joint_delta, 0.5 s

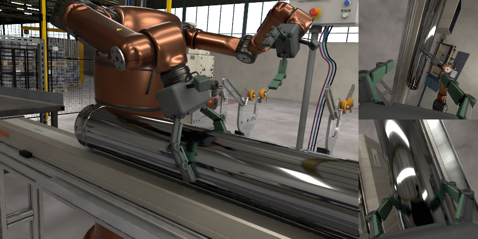R joints 68 69 -82 48 -55 54 -12, 737 -503 906, 37 22 -90, -6 -96 -26, 127. L joints 79 23 -42 68 100 -68 51, 708 -159 1108, -1 -82 -58, 0 -58 82, 138. Torso joints 405. Camera 1047 -1034 1115, -59 78 -19, 79 61 6

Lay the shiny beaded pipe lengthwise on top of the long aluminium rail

R492494501494502495495477 L500500500499500500499500
